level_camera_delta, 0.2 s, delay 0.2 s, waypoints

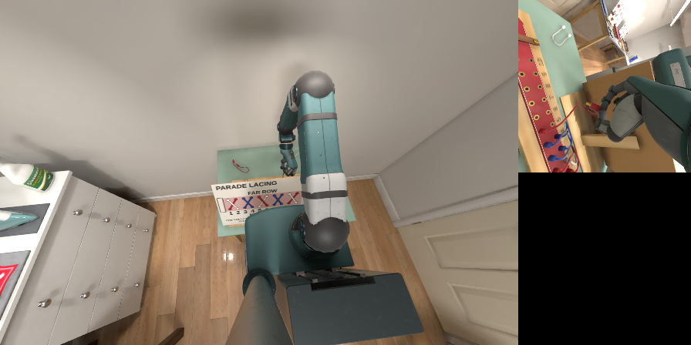R 129 791 393, -31 90 -31, 51 -12 -85, 0, tips 19 38 107, 22 51 108, 7 45 63. Base. Head -6 63. Camera 965, 0 89 45, 100 0 0

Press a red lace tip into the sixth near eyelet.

R440540460475456530501t499507496i499493496m500500500 B500500500
